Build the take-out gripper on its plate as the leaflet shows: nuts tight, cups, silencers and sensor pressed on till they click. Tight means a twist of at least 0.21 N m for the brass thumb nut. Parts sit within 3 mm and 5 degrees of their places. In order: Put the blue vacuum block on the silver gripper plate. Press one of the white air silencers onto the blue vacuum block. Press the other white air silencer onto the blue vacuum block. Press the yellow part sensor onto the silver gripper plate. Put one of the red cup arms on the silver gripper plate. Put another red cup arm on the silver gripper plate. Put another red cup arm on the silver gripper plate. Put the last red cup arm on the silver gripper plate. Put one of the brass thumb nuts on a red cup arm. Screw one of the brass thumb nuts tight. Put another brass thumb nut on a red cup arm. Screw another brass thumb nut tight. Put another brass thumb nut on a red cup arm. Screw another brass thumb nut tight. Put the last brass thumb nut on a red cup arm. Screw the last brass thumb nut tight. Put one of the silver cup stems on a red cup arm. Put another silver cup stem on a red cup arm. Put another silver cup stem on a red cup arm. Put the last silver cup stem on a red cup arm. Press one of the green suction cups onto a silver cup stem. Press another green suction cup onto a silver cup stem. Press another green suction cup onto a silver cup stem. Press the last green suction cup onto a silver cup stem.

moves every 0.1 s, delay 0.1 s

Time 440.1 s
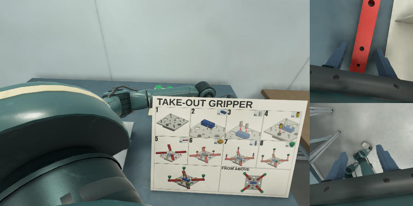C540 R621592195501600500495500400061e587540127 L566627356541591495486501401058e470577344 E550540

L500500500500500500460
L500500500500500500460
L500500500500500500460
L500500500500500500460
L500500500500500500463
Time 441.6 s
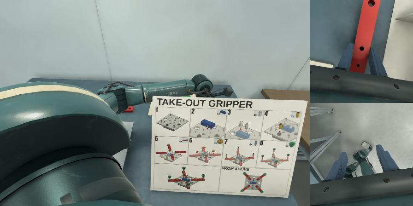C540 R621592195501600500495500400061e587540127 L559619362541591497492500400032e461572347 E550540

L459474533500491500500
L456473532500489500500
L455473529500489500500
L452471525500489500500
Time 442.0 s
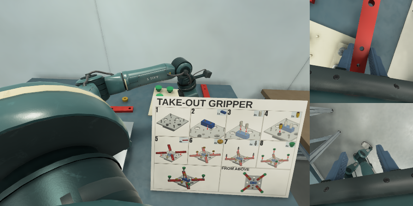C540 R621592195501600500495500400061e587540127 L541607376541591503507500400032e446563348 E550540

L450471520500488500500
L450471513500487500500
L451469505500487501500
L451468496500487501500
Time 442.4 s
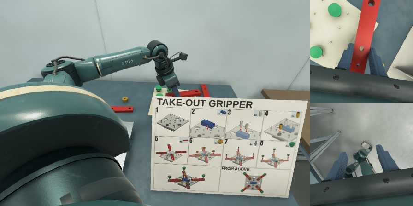C540 R621592195501600500495500400061e587540127 L519595383540591511526500403032e427547343 E550540

L451469488500488500500
L451469481500488500500
L453470476499488500500e467443455
L456470472499489500500
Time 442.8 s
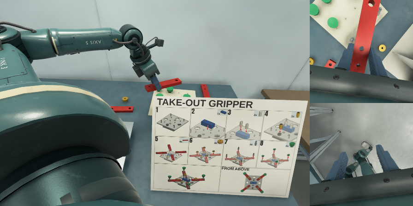C540 R621592195501600500495500400061e587540127 L497581377536591519544501410032e410521327 E550540

L457472467500489500500
L459478461500489500500
L461486459499490500500
L467500464499492500500
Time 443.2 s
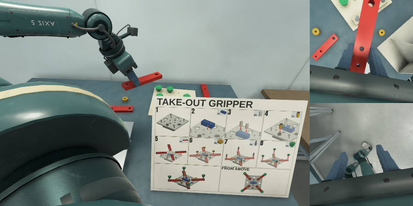C540 R621591195501600500495500400061e587540127 L479570362533591525558501419032e400506300 E550540

L474516473500493500500e488505461
L484534484500496501500e490514485
L493546493e497509505
L498547497e502503516
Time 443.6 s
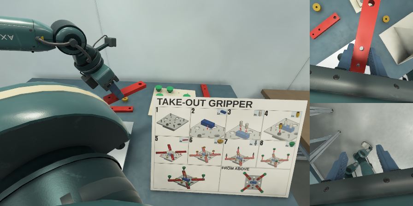C540 R621591195501600500496500400061e587540127 L469580352530591527565501424032e397509292 E550540

L499542497500500500500e503503518
L499532497
L499522498
L500515500
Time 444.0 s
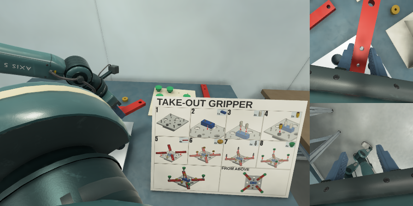C540 R621592195501600500495500400061e587540127 L469597350530591527565500424032e398510298 E550540

L500510500e504498508
L500507500e505497507
L501505500
hold
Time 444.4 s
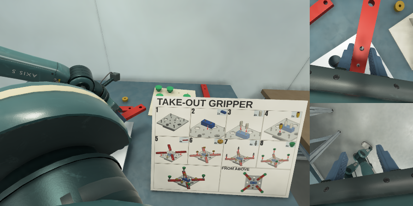C540 R621591195501600500495500400061e587540127 L469601351530592527565501424032e399510302 E550540

L500500500
hold
hold
L500501500
L500503500
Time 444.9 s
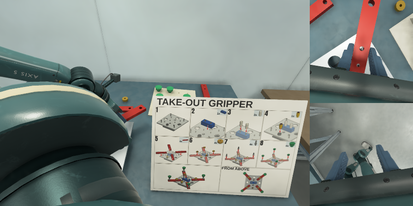C540 R621591195501600500495500400061e587540127 L469602351530592527565501424032e399510302 E550540

L501505501
L501506501
L500506500
L499505500
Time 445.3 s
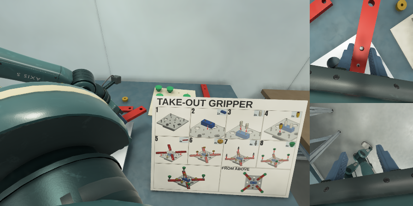C540 R621591195501600500495500400061e587540127 L469605351530592527565501424032e399511304 E550540

L500504500
L500505500
L500505500
L500504500
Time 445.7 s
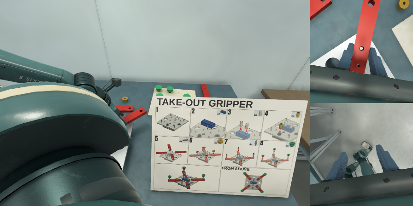C540 R621591195501600500495500400061e587540127 L469607351530592527565501424032e399513305 E550540

L500505500
L500506500
L500505499
L500505500
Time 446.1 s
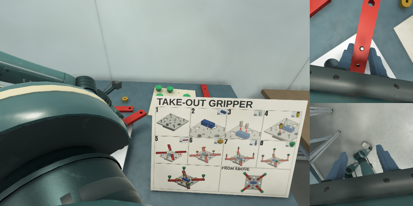C540 R621591195501600500495500400061e587540127 L469609351530592527565501424032e399514306 E550540

L500505500
L500505499
L500505499
L500505500
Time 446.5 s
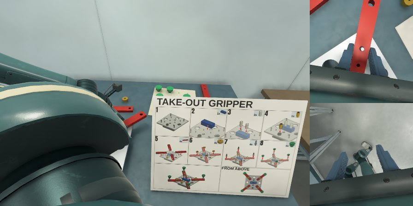C540 R621591195501600500495500400061e587540127 L469612351530591527565501424032e400516308 E550540

L500504500
hold
L500500500500500500500
hold
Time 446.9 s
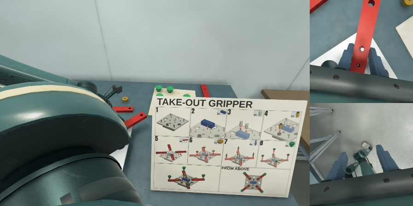C540 R621592195501600500495500400061e587540127 L469613351531591528565501424032e399516308 E550540

hold
hold
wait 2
L500500500499500501516
hold
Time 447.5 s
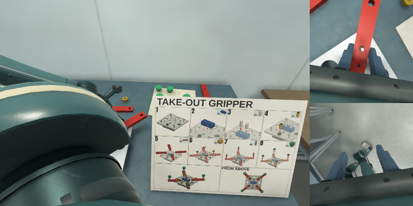C540 R621591195501600500495500400061e587540127 L469612351531591527565501424032e400516308 E550540

hold
hold
L499499500
L499495500
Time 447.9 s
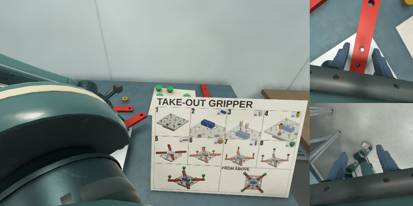C540 R621591195501600500495500400061e587540127 L469612351530591527565501424048e400516308 E550540

L500490500
L501485500
L499483501500499500510
L492485507500495500500
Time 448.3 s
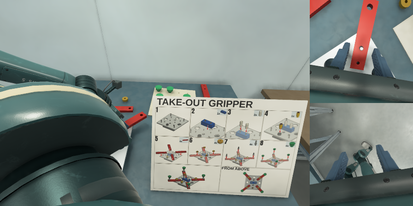C540 R621591195501600500495500400061e587540127 L469606351530592527566501424053e399512305 E550540

L482490515500489500500
L469496525500482500500
L458500533500476500500
L451504536500472500500
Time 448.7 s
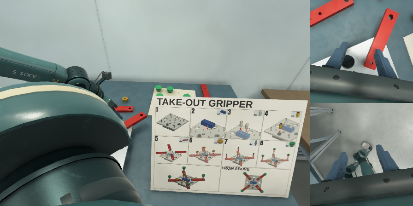C540 R621591195501600500495500400061e587540127 L456604362522592534583501444058e399510301 E550540

L447507538500470500500
L445507539500469501500e499509507
L446506538500469501500e499510509
L446505538501469501500e502509514
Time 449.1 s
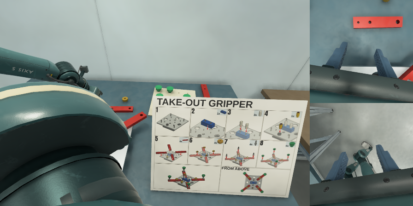C540 R621591195501600500495500400061e587540127 L432607379504592540599501487058e399513303 E550540

L445506537501469501500e504510518
L446506537500469501500e505514521
L447506535500469501500e506518524
L454506532500472501500
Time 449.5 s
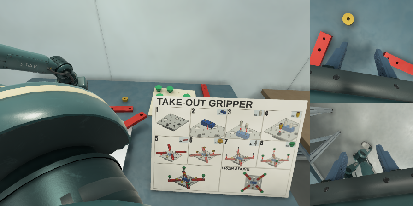C540 R621591195501600500495500400061e587540127 L408609395485592537594501534058e401519312 E550540

L461505528501476501500
L471504521501482501500
L482503514500489501500
L492502507500495501500
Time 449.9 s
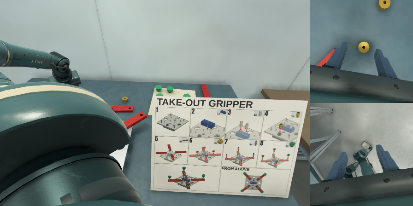C540 R621591195501600500495500400061e587540127 L394611404475592532581502559058e404525321 E550540

hold
hold
hold
B501500497
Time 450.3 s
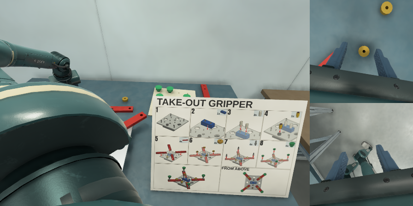C540 R621592195501600500495500400061e587540127 L394611405474591531580502560058e405525321 E550540

B503498488
B507496476
B510495464
B513493454
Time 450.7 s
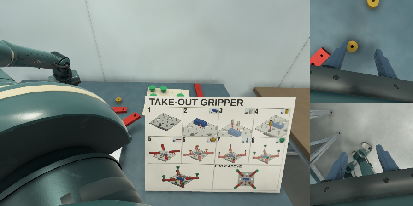C540 R621592195501600500495500400061e587540127 L394611405474591532580502560058e405525321 E550540

B515491444
B517490437
B518489432
B519489428
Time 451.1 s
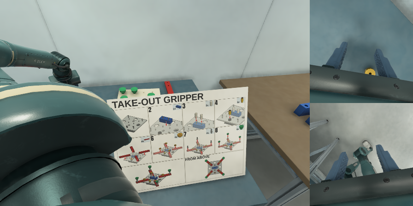C540 R621591195501600500495500400061e587540127 L394612405474591531580502560058e405525321 E550540

B520488425
B520488425
B520488426
B519489429
